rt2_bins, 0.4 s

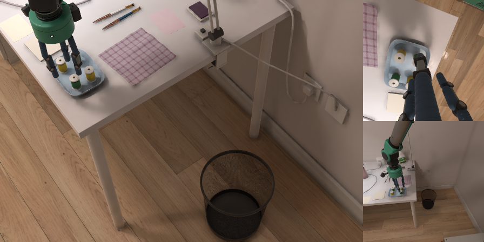R 544 637 854, 0 0 -100, -50 -87 0, 56. Camera 260 -330 1935, 32 48 -82, 80 -59 -3

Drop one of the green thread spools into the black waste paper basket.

0 131 129 121 128 128 128 144
